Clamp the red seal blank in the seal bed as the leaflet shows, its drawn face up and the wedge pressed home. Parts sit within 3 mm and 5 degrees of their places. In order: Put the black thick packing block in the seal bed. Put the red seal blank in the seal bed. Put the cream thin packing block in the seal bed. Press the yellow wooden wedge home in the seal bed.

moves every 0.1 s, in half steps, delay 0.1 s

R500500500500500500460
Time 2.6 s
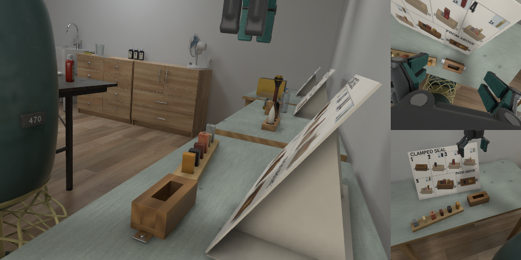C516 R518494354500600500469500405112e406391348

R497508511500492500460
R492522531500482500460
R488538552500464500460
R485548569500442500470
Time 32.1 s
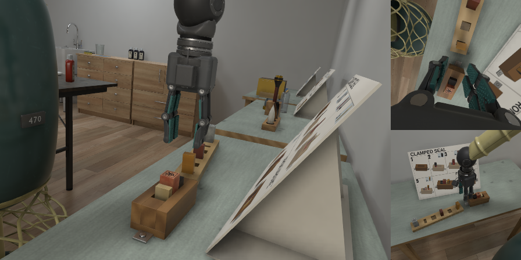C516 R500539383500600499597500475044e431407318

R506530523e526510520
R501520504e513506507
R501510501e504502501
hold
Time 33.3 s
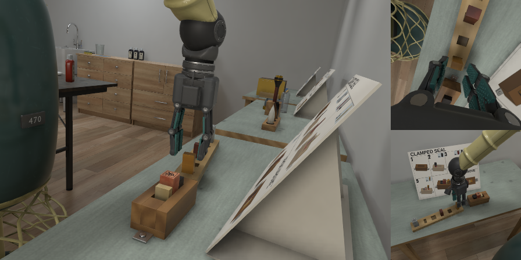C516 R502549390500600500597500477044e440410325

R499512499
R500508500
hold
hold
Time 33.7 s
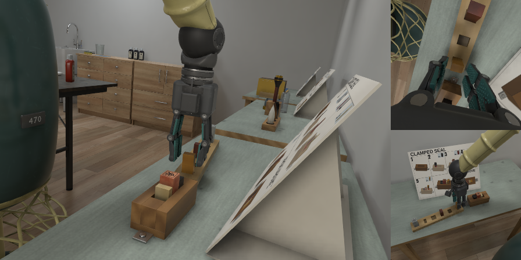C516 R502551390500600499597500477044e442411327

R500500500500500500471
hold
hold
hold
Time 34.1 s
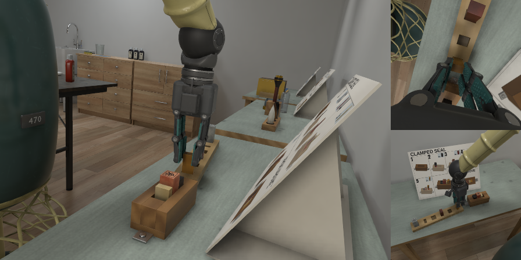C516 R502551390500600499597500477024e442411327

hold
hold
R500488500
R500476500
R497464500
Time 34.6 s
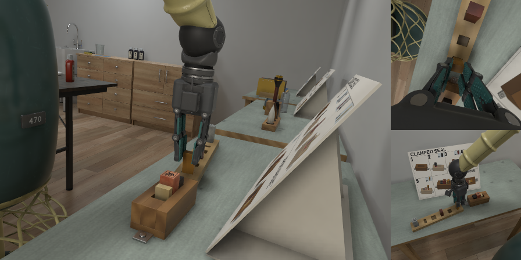C516 R502550390500600500597500477024e441411326

R497460500
R499464501
R499474501
R499486501
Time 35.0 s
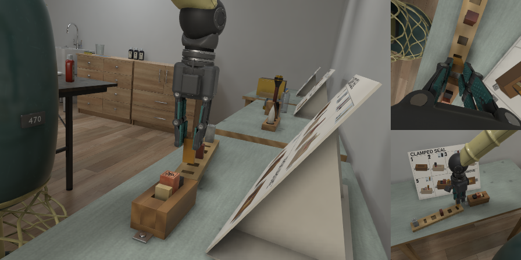C516 R502542390500600500597500477024e437408324

hold
hold
hold
R496484476
R488466449
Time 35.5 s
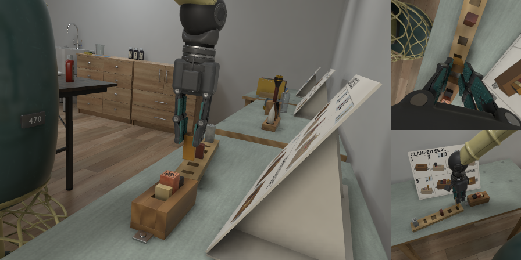C516 R502541390500600500597500477024e436408324

R484452419503502503500
R482450401501504507500e441506403
R484456388503508514500
R481470380504512521500
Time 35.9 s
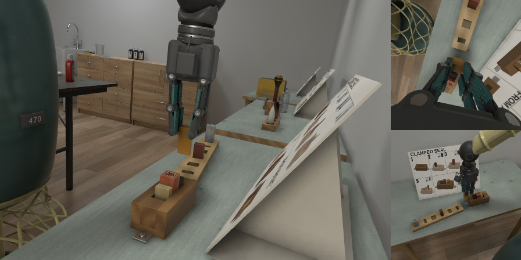C516 R499532375498600501597502475024e424407308

R478488383504514524500
R478508394506514523500
R483538429504510518500
R491558463503508514500e528534469
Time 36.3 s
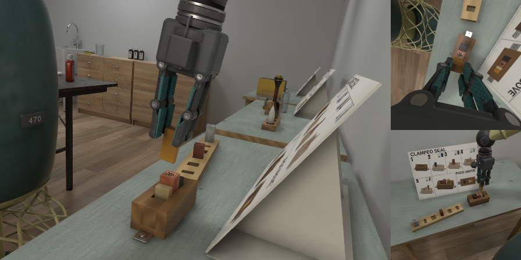C516 R494529350484598507593518467024e415414288

R499556490500504508500
R501540501
R501520504
R501506504
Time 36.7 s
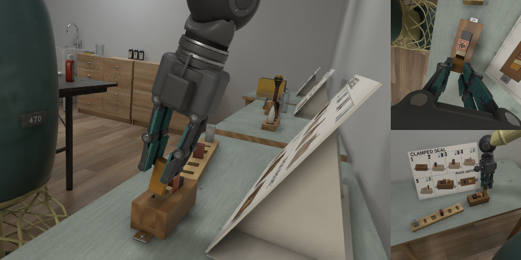C516 R493540345477597509590525464024e421419284

hold
R500500500
hold
hold
hold
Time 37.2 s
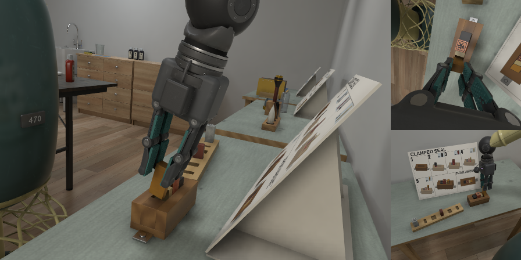C516 R493541346477597509590524464024e422419284

R503502506
R506506508
R506508508
R504506504
R504504499
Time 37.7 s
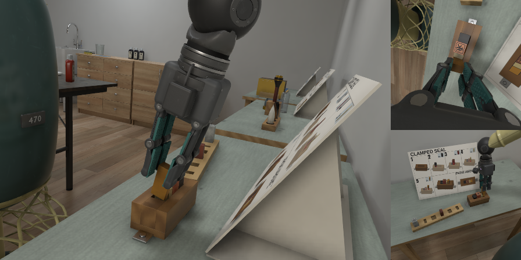C516 R494542347477597509590525464024e424420285

R507502496500500497500
R503502500497500489500
R496504504491500477500
R490510507489502475500
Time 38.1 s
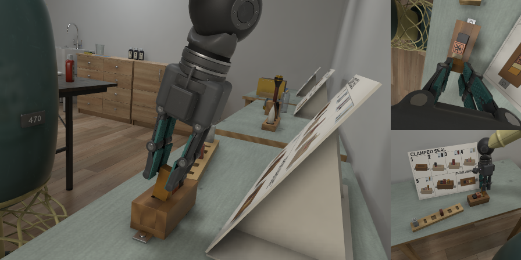C516 R494542347479597509591523464024e423419286

R490516507490502476500
R492520506493500482500
R493520504494500486500
R494520503496500490500
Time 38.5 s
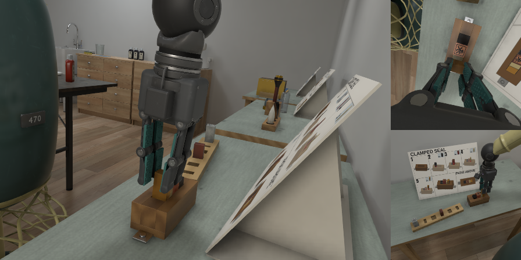C516 R492545348495600502593505463024e418412292

R496520501
R497516500
R499512499
hold
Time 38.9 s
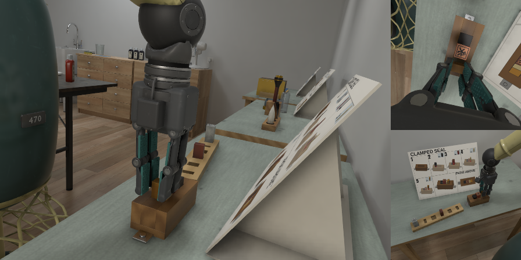C516 R491549349500600500593500463024e419410296

R501510499
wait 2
R500506497
R500502497
R499500499
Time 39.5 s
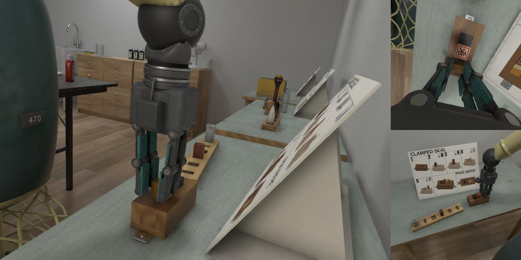C516 R491549349500600501593500463024e419411296

R499498499e497502497
Re499502496
hold
hold
R500500497
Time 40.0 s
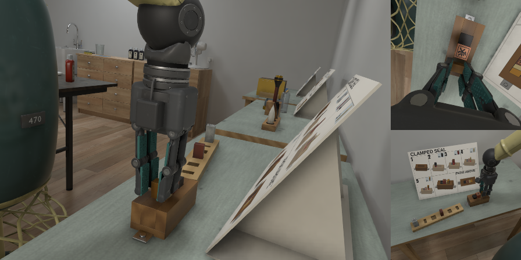C516 R491549349500600500593500463024e419411295

R500502497
hold
hold
R500502497499500501515
R500502497499500501512
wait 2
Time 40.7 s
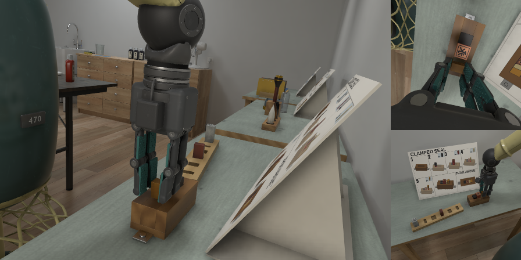C516 R491549348500600500593500463036e419411295

R500498503
hold
hold
hold
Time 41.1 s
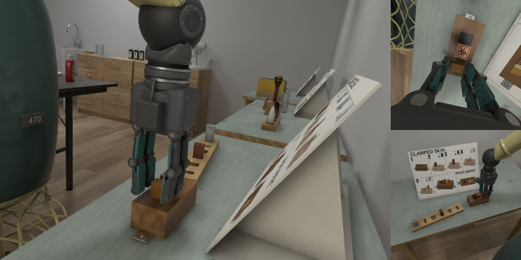C516 R491549348499600500593501463036e419411296

R500476500500500500534
R500448503
R492426514
R483420528e448480499
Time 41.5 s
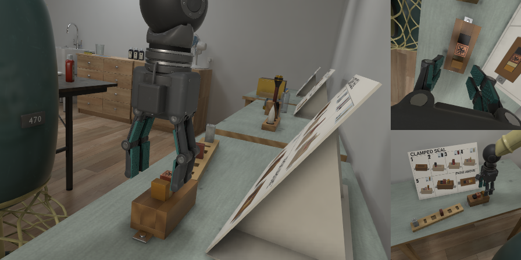C516 R491542349500600500593500463070e415410295

R475430543500500500500e455480509
R472446548e466480517
R476464541e480484517
R485478530e489490511
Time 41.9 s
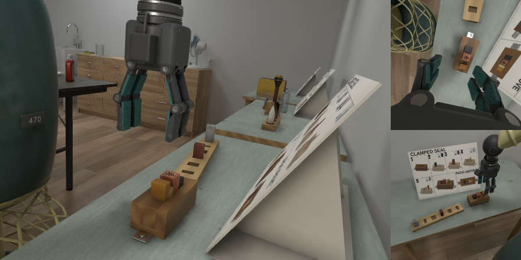C516 R486528358500600500593500463070e405405297

R493490516
R497498506
R499500501
R499500501
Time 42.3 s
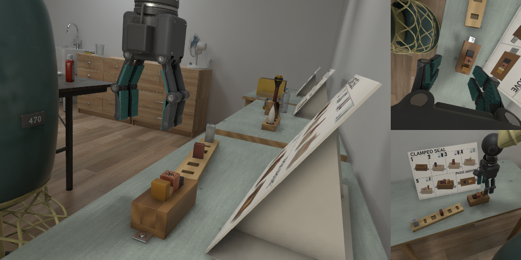C516 R484526361500600500593500463070e404403299

hold
hold
hold
hold
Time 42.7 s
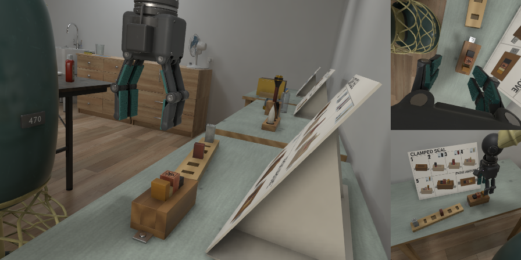C516 R484526361500600500593500463070e404403299

hold
hold
hold
hold
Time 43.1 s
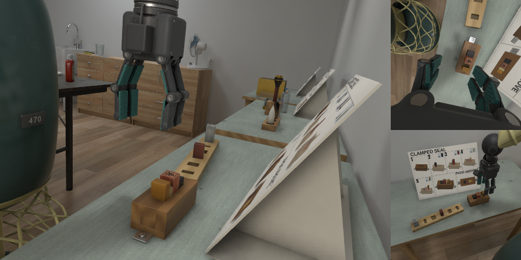C516 R484526361500600500593500463070e404403299

done
